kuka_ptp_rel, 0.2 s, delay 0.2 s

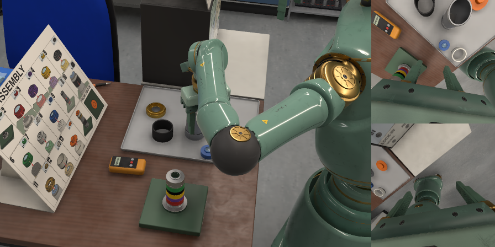R joints 125 44 -81 129 -106 122 -134, 381 -158 263, 0 0 -100, 0 -100 0, 110. L joints 132 81 -112 137 132 -111 53, 375 329 153, 0 0 -100, -61 -80 0, 54. Torso joints 195. Base. Camera -87 1172 1032, 39 -63 -67, -84 -54 3

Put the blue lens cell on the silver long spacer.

R: PTP_REL {A1 -0.05, A2 0.05, A3 0.06, A4 0.19, A5 0.02, A6 -0.05, A7 0.17}
L: PTP_REL {A1 -5.67, A2 -3.15, A3 -0.96, A4 0.66, A5 -7.98, A6 5.61, A7 0.79}
